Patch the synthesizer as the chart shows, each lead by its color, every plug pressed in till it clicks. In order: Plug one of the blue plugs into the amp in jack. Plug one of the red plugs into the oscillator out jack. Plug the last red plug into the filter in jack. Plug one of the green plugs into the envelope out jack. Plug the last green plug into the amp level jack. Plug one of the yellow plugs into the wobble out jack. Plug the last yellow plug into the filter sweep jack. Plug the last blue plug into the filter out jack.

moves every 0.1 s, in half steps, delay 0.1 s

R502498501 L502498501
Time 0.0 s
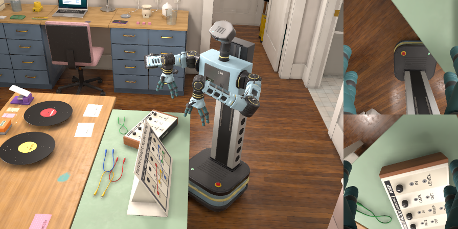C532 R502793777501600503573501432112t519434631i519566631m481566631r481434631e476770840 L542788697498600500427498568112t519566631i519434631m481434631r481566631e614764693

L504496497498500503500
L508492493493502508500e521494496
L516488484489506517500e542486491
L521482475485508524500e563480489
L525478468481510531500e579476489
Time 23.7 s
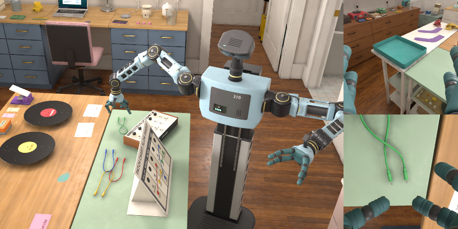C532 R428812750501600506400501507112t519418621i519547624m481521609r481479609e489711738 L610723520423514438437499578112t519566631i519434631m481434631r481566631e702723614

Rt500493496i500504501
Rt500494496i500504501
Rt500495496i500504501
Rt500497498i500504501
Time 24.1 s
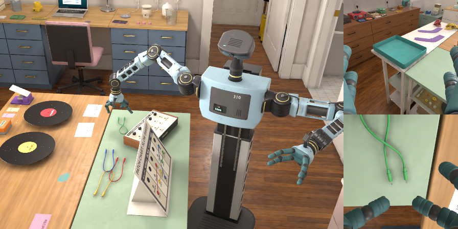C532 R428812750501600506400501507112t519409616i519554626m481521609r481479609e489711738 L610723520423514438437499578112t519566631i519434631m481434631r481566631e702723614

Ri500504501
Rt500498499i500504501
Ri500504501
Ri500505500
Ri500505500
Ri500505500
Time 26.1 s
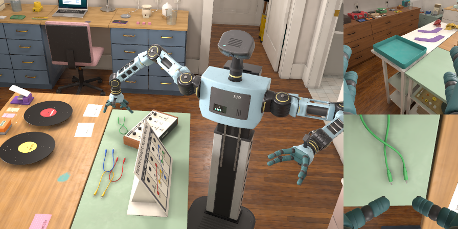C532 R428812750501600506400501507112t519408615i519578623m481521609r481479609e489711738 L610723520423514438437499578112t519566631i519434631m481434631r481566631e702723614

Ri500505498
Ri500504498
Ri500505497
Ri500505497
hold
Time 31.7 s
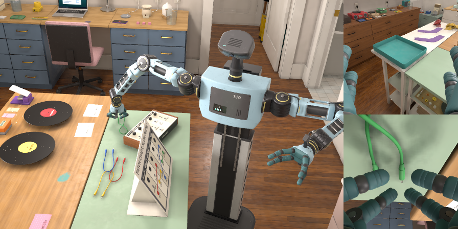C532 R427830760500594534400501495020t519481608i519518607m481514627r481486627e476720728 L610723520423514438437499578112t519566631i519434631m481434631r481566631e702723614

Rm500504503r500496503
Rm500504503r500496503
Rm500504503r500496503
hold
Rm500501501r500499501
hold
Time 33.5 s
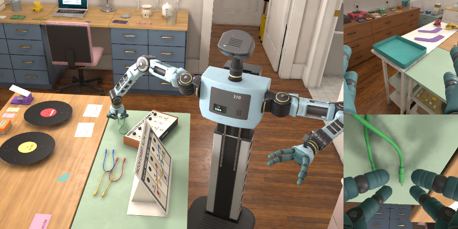C532 R427832760500594534400501495020t519481608i519518607m481519631r481481631e475722727 L610723520423514438437499578112t519566631i519434631m481434631r481566631e702723614

R499528497502500501500
R499526497
R500520500
hold
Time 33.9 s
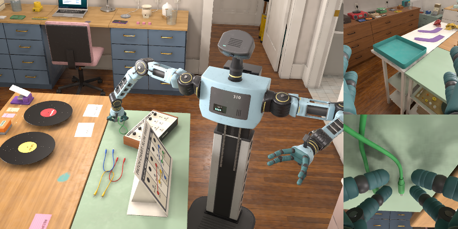C532 R426836759499594535400501495020t519481608i519518607m481519631r481481631e473725724 L610723520423514438437499578112t519566631i519434631m481434631r481566631e702723614

R500506500
Rm500501500
Rr500499500
Rr500499499
Rm500501500r500498499
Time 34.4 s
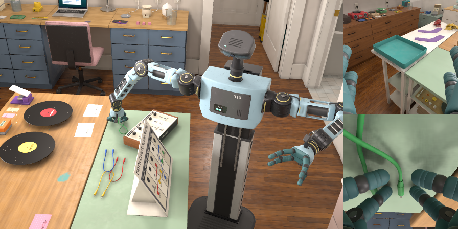C532 R426836760499594535400501495020t519481608i519518607m481519631r481480631e473725724 L611723520423514438437499578112t519566631i519434631m481434631r481566631e702723614

Rm500493500r500507500
Rm500495501r500506501
hold
Rm500497501r500499502
Rm500498501r500497502
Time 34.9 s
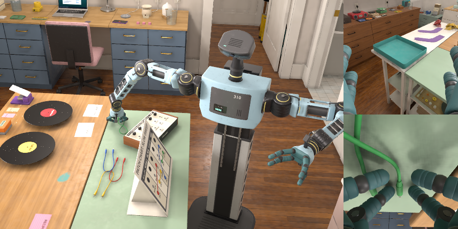C532 R426836759499593536400500495020t519481608i519518607m481517632r481485632e473725724 L611723520423514438437499578112t519566631i519434631m481434631r481566631e702723614

Rm500499501r500495502
Rm500501501
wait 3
R503504502
R503502502
hold
R503502502
Rm500499501
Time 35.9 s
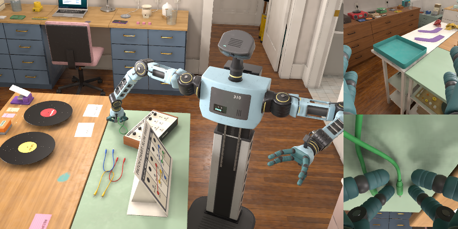C532 R426836759499594535400501495020t519481608i519518607m481518633r481483633e473725724 L611723520423514438437499578112t519566631i519434631m481434631r481566631e702723614

Rm500498501 L501498503
Rm500497501r500497501
Rm500496500r500500501
R503502502498500499500r500504500
Rr500505500
hold
Rm500498500r500502500
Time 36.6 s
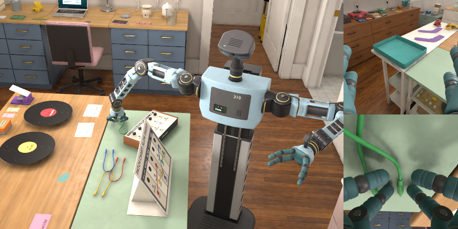C532 R426836760499594535400501495020t519481608i519518607m481515633r481484633e473725724 L611723520423514438437499578112t519566631i519434631m481434631r481566631e702723614

Rm500498501r500500501
Rm500499501r500499501
hold
Rm500500501r500498500
hold
hold
Rr500499500
Rr500501500
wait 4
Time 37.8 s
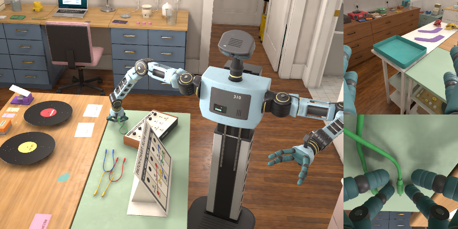C532 R426836760499594535400500495020t519481608i519518607m481513634r481484634e473725724 L611723520423514438437499578112t519566631i519434631m481434631r481566631e702723614

Rm500504500r500496499
Rm500507500
Rm500508500r500497498
Rm500511501r500500498
Rm500511503
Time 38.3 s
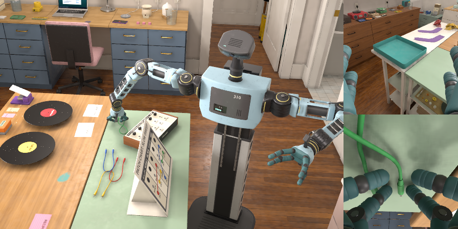C532 R426836760499594535400501495020t519481608i519518607m481516633r481481632e473725724 L611723520423514438437499578112t519566631i519434631m481434631r481566631e702723614

Rm500507502r500501499
Rm500502502
R500504500m500498502
Rm500495501
Rm500495501
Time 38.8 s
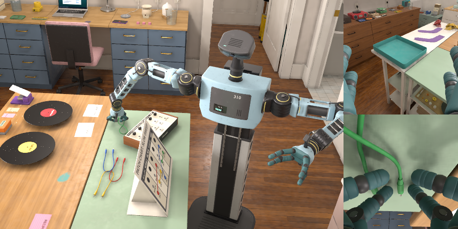C532 R426835759498594535400500495020t519481608i519518607m481516635r481482631e473725724 L611723520423514438437499578112t519566631i519434631m481434631r481566631e702723614

Rm500495500
Rm500495499
Rm500496498
Rm500498498
Rm500500498
R504504500
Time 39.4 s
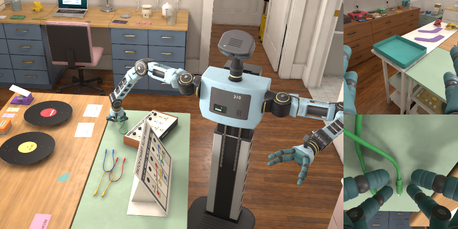C532 R426836760498594535400500495020t519481608i519518607m481516634r481482631e473725724 L611723520423514438437499578112t519566631i519434631m481434631r481566631e702723614

R504500500
Rm500499500
R503500499m500498501
R503500499m500495501
Rm500494501
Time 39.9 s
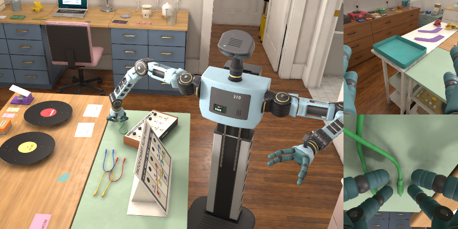C532 R426836760499594535400501495020t519481608i519518607m481516634r481482631e473724725 L611723520423514438437499578112t519566631i519434631m481434631r481566631e702723614

hold
hold
Rm500502501
Rm500507500
hold
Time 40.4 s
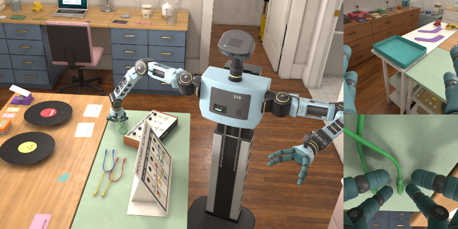C532 R426835759499594535400501495020t519481608i519518607m481515635r481482631e473724725 L611723520423514438437499578112t519566631i519434631m481434631r481566631e702723614

Rm500506499
Rm500508500
Rm500510501
Rm500511502
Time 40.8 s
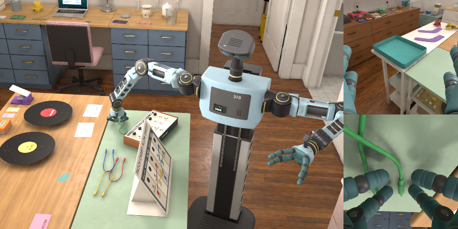C532 R427836760499594535400501495020t519481608i519518607m481519634r481482631e473724725 L611723520423514438437499578112t519566631i519434631m481434631r481566631e702723614

Rm500507502
Rm500501502
Rm500497501
Rm500494501
Rm500494501
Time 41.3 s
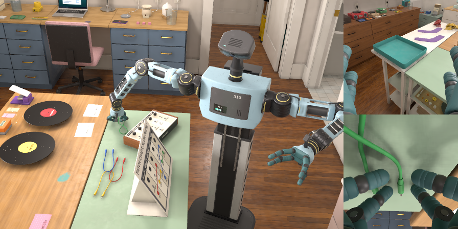C532 R426835759499594535400500495020t519481608i519518607m481521636r481482631e473724725 L611723520423514438437499578112t519566631i519434631m481434631r481566631e702723614

Rm500493500
Rm500493499
Rm500503500
Rm500506499
hold
Rm500506499
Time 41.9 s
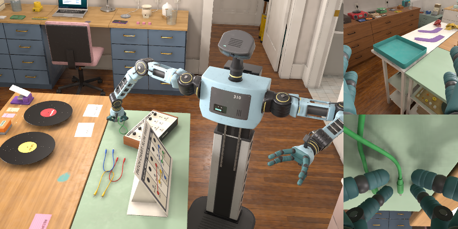C532 R426835759499594535400500495020t519481608i519518607m481521635r481482631e473724725 L611723520423514438437499578112t519566631i519434631m481434631r481566631e702723614

Rm500508499
Rm500511500
Rm500513501
Rm500508501
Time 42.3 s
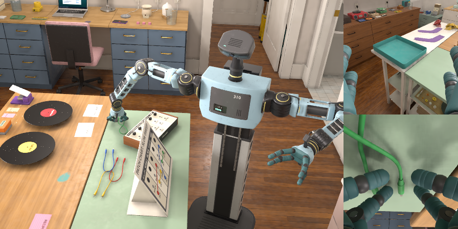C532 R427836760499594535400501495020t519481608i519518607m481528634r481482631e473724725 L611723520423514438437499578112t519566631i519434631m481434631r481566631e702723614

Rm500502502
Rm500495502
Rm500494502
hold
Rm500492500
